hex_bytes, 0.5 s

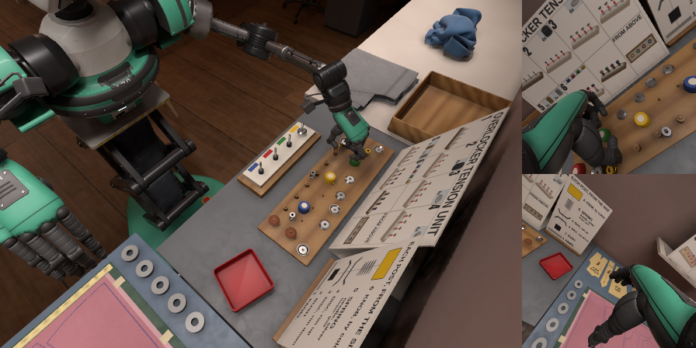R -289 403 188, 0 100 0, 76 0 -65, 96, tips 15 -12 123, 21 106 124, 4 106 125, -13 107 122, -28 104 102. L 213 643 525, -3 100 -2, -71 -1 71, 23, tips 17 -20 106, 16 -73 108, 6 -43 74, -10 -41 66, -22 -39 60. Base. Camera 1525, -2 81 58, 100 3 0

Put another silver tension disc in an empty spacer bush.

80080080080080080000080080080080080080080080080080080080080080080083D5F985E80A7CE728C2A800800800800800800800800800800800800800800800800800800
